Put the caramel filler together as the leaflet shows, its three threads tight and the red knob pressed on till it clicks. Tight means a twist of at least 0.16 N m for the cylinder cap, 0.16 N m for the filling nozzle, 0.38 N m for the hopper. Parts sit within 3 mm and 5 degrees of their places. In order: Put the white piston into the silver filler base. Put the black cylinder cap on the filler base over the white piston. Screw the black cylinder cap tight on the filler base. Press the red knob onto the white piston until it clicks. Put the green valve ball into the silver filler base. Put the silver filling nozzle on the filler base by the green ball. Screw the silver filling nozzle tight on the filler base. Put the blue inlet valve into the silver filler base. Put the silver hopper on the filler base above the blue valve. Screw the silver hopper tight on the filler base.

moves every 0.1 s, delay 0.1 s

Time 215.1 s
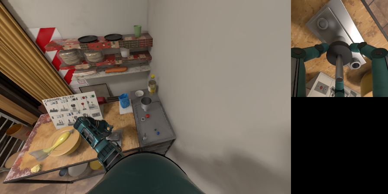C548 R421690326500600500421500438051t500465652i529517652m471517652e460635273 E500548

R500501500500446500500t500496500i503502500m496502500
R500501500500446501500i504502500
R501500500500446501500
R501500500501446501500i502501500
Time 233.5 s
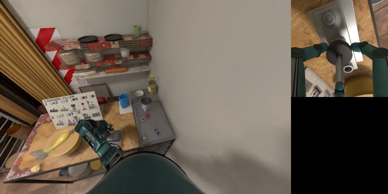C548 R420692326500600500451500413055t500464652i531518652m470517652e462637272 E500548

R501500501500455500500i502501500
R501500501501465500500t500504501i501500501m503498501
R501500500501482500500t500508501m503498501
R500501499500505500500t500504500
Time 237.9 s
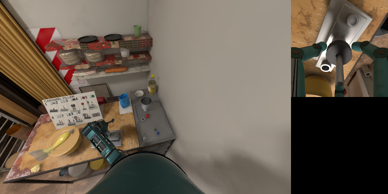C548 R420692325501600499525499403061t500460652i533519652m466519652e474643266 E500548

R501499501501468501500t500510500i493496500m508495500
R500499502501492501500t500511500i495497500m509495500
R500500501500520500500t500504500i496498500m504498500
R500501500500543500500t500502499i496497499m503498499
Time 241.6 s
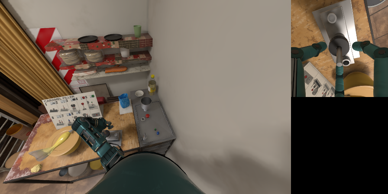C548 R421683326500600500433500426061t500461652i534519652m466519652e461635273 E500548

R503471505501500500500
R513465512502500501500t500503499i495497499m505497499
R524467519502501501500t500501500i499500500m501500500
R535476524502501500500t500504499i495497499m505497499
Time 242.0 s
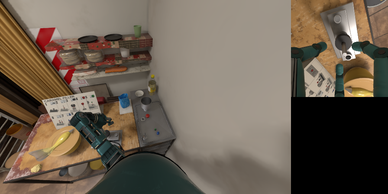C548 R426670331499600502433501426056t500463652i531518652m469518652e462635276 E500548

R541487528502500499500t500499501i502501501m498501501
R545496530502500499500
R546501530502500500500
R545504529503499500500
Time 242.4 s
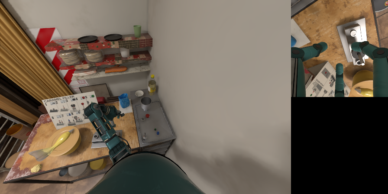C548 R445667343499600505432503426059t500462652i533519653m467519653e471637280 E500548

R544506529503499499500
R545507528503500499500
R547508526504500500500
R547511522504500500500
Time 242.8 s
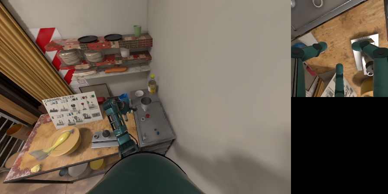C548 R465670356499600509433506426060t500462653i533519653m467519653e480639282 E500548

R546514519503500500500
R546515516503500500500
R546516515504500500500
R544519517
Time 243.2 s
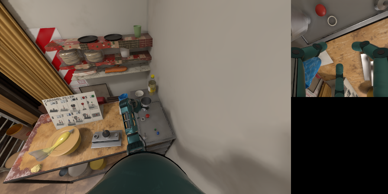C548 R488677365499599514433510426060t500462653i533519653m467519653e490641282 E500548

R540523520503500500500
R533530523
R527536525502499499500
R519540526502498499500
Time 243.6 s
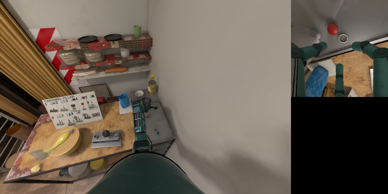C548 R502691375499599516434511426060t500462653i533519653m467519653e495639286 E500548

R513542524
R506536516502499500500
R501527507
R500514501501500500500
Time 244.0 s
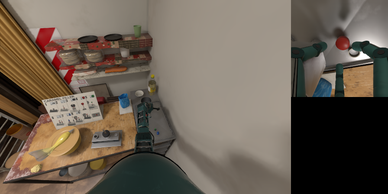C548 R505705380498599517435512425060t500462653i533519653m467519653e497634293 E500548

hold
R499500499
hold
R500502500
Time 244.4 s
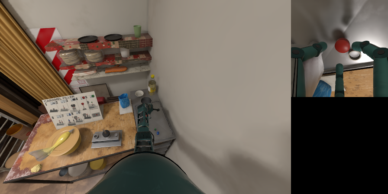C548 R505706380499598517435512425060t500462653i533519653m467519653e497634293 E500548

R500510499
R500518497
R499520497
R499518499
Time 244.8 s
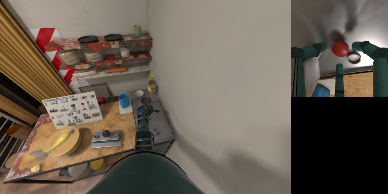C548 R505713379498598517435512425060t500462653i533519653m467519653e497633295 E500548

R500511500
hold
R500500500
Rt500503500i497498500m503498500
Rt500509500i492496500m508496500
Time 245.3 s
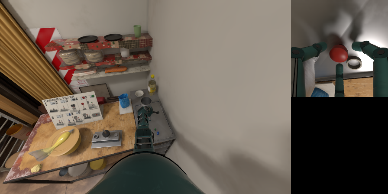C548 R505715379499598517435512425060t500462653i533519653m467519653e497632296 E500548

Rt500512500i489494500m511494500
Rt500512500i489494500m511494500
Rt500503499i496498499m504498499
Rt500510496i487493494m513493494
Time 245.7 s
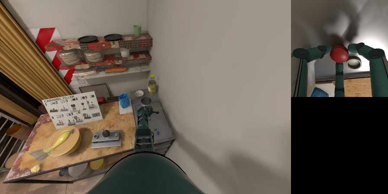C548 R505715379499598517435512425037t500474653i524514653m477514653e497632296 E500548

Rt500518491i477487487m523487487
Rt500523489i471483483m528484483
Ri472484483
hold
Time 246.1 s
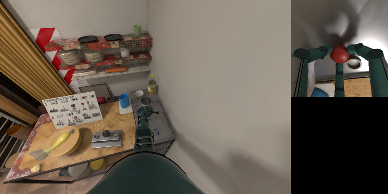C548 R505715379499598517435512425034t500475651i522513652m478512651e497632296 E500548

hold
R500490500
R499481499
R497480495500499500500
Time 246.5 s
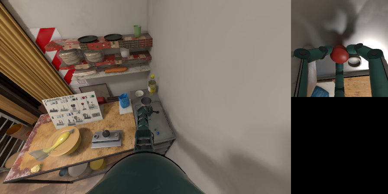C548 R504711379499598518435512425033t500475651i522513652m478512651e497634294 E500548

R494483492
R495490494500499500500
hold
hold
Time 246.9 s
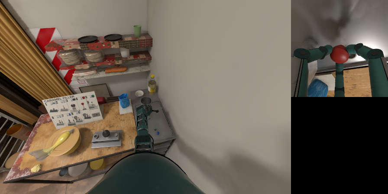C548 R503706377498598518436513424033t500475651i522513652m479512651e497637289 E500548

hold
hold
hold
R494491490500498500500
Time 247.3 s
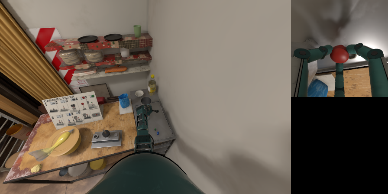C548 R503706377498598517436512424033t500475651i522513652m479512651e496637289 E500548

R486483480501496500500
R476479472501494500500
R469477469500493500500
R464476472499491500500
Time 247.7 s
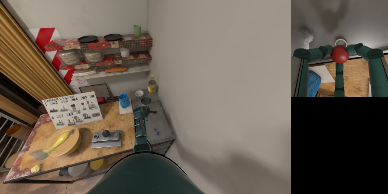C548 R493698366497598519442514419033t500475651i522513652m479512651e494644276 E500548

R462475477499490500500
R461475479499490500500
R459476478499490500500
R458475477499490500500
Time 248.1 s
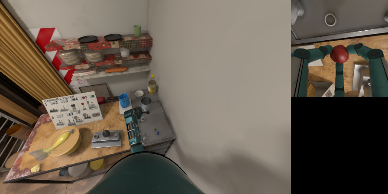C548 R474685355495598518457514411033t500475651i522513652m479512651e491646269 E500548

R457475477499490500500
R458475476499490501500
R460475476499490501500
R459477477499490500500
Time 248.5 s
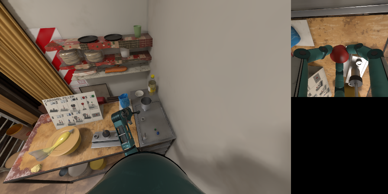C548 R458676346492598517469513406033t500475651i522513652m479512651e487646266 E500548

R458479477499490500500
R458480478499490500500
R458479480499490500500
R457478479499490501500
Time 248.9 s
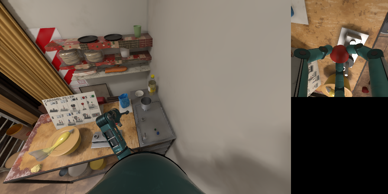C548 R440666336491598515483513402033t500475651i522513652m479512651e479645267 E500548

R458479478500490501500
R461485478500491500500
R466494480499492500500
R479508487499495501500
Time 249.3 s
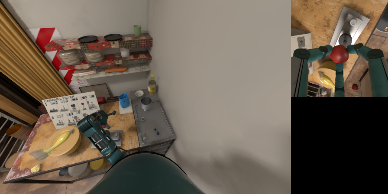C548 R423660327489599513497513401033t500475651i522513652m479512651e471642267 E500548

R492517495i473483483m526485485
R499513499i473483483
R501504500i473483483
Ri473483483
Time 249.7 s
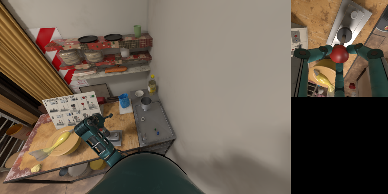C548 R420665325488598512498512401033t500475651i522513652m479512651e472643265 E500548

Ri473483483
R500501500i473483483
R501506501i473483483
R502512502i473483483
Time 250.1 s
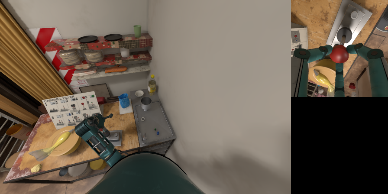C548 R421666326488598512498512401033t500475651i522513652m479512651e473643265 E500548

R502511502i473483483
R501506501i473483483
R500504500i473483483
R500504500i473483483
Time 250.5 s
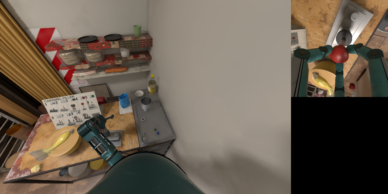C548 R421670326487598512498512401033t500475651i522513651m479512651e474644264 E500548

R500503500i474483483
Ri474483484
Ri474483484
Ri474483484
Ri474483484
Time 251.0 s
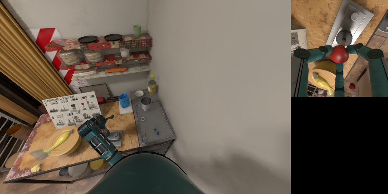C548 R421670326487598513498513401033t500475651i522513651m479512651e474644264 E500548

R500500499i474482484
R499497498i474482484
R499496499i474482484
R500497499i474482484
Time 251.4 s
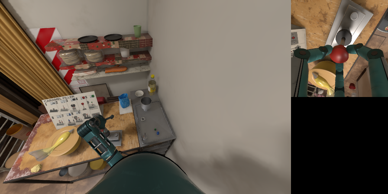C548 R421669326488598512498512401033t500475651i522513651m479512651e474644264 E500548

Ri474482484
Ri474482484
Ri474482484
Ri474482484
R500500500500500499500i474482484m525484485
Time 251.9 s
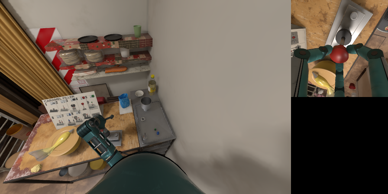C548 R421669325487598512498512401033t500475651i522513651m479512651e474644264 E500548

R500500501499500498500i474482484m525484485
R500500502498500496500i474482484m525484485
R500503502498500497500i474482484m525484485
R500506501i474482484m525484485
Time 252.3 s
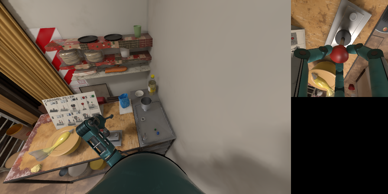C548 R421669326491599511498510401033t500475651i522513651m479512651e472643265 E500548

R500505500i474482484m525484485
Ri474482484m525484485
Ri474482484m525484485
Ri474482484m525484485
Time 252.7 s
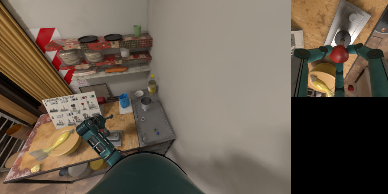C548 R421670326492599510499510401033t500475651i522513651m479512651e472643265 E500548

R501501500i474482484m525484485
R501505501i474482484m525484485
R501509501i474482483m525484485
R501510500i474482483m525484485
R501508499i474482483m525484485
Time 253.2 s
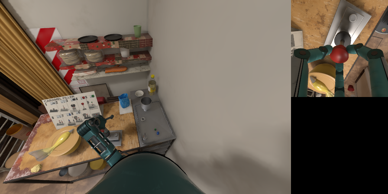C548 R421673326491599510499510401033t500475651i522513651m479512651e473644264 E500548

R501507499i474482484m525484486
Ri475482484m525484486
Ri475482484m525484486
Ri475482484m525484486
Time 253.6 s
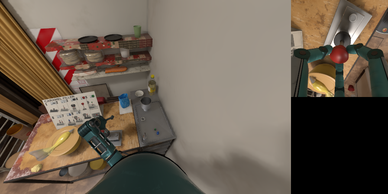C548 R421673326491599511498511401033t500475651i522512651m479512651e473644265 E500548

Ri475481484m525484486
R501503500i475481484m525484486
R501501500t500517493i480486489m519488490
R501501501t500506498i493495497m507496497
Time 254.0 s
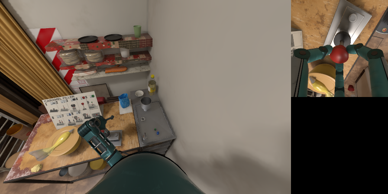C548 R421673326491599510499510401033t500475651i522513651m479512651e473644265 E500548

Rt500499500i501500500m500500501
Rt500499500m499500500
Rt500498500i501501500m499501500
Rt500498500i501501500m499501500
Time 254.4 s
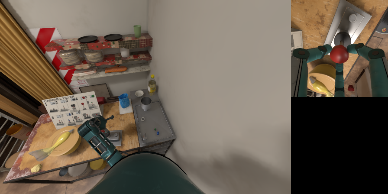C548 R421673326491599510499510401038t500472652i524514652m477514652e473644264 E500548

Rt500495500i505503500m495503500
R500500500t500494500m494504500
Rt500496500
Ri502501501
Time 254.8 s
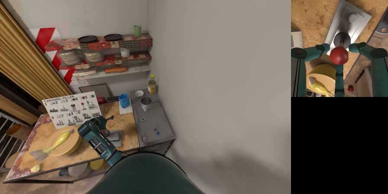C548 R421673326492599510499510401049t500467652i528516652m471517652e473644264 E500548

R500498500i502501501m499500501
R499493500t500499501
R499488501
R499486500
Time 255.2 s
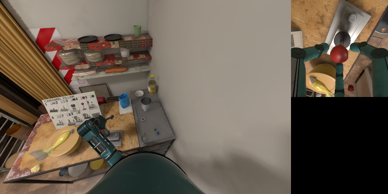C548 R421671326491599510499510401052t500466653i529517653m470517653e472643265 E500548

R499487499
hold
R500497500
hold
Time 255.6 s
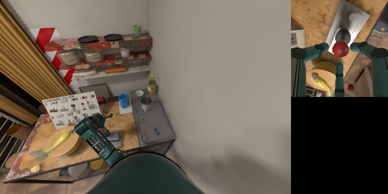C548 R421667326492599510499510401052t500465653i530517653m470517653e471643266 E500548

hold
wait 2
R508492502500503500500
R518485503499507500500
R530489506499512500500
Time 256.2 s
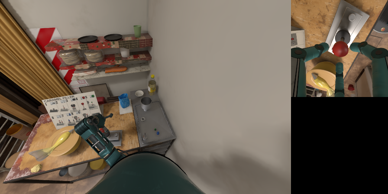C548 R424665326492599510495510401052t500465653i530517653m470517653e472642267 E500548

R539498508499516499500t500504500i497498500m503498500
R543505510498518499500t500506500i495497500m505497500
R544509510498518499500t500506500
R543512510499518499500t500506500i495497500m505497500
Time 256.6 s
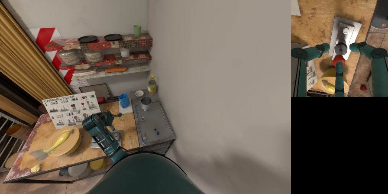C548 R440664330494599510472508404044t500470653i526515653m473515653e478644267 E500548

R542514510499518499500t500503499i496498499m504498499
R542514510498518499500t500511496i487493495m513492495
R543514510498518499500t500504499i496498499m504498499
R542514511499518499500t500508497i491495496m509495496
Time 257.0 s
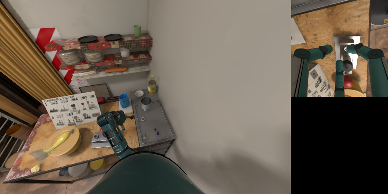C548 R459670334497600508447506416025t500479651i518510650m482510650e484646267 E500548

R540514511499518499500t500495502i505503502m495503502
R540515510498518499500i505503502
R540516509498518499500
R540517508499518499500
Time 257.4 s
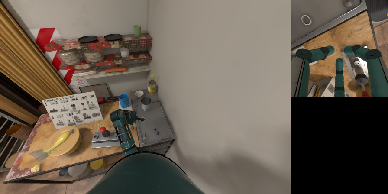C548 R477677339500600506426504433030t500476652i520512651m480512652e489646268 E500548

R539518508499518500500
R540519509499518500500
R541519510499518500500
R541519508499518500500
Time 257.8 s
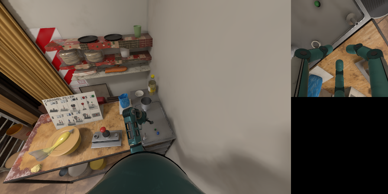C548 R495685342501600503410502456033t500475652i521512652m479512652e494646271 E500548

R539519507499518500500
R538520506499518500500
R538521505499518500500
R535527504499517500500
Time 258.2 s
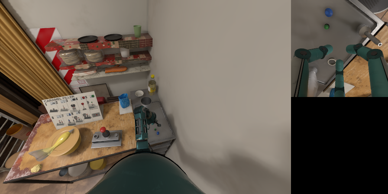C548 R515695345500600501401500486033t500475652i521512652m479512652e498644277 E500548

R530532503500515500500
R518531502500509500500
R506525502
R500514501500501499500
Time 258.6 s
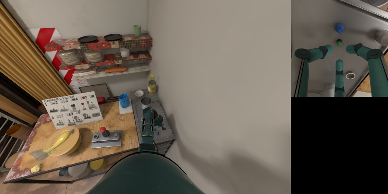C548 R523707346500600500400500500033t500475652i521512652m479512652e501642281 E500548

R499504500
hold
hold
R500509500
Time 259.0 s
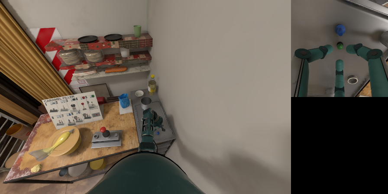C548 R523709347501600500400501501033t500475652i521512652m479512652e502641281 E500548

R500517499
R500519499
R500516498
R500509498
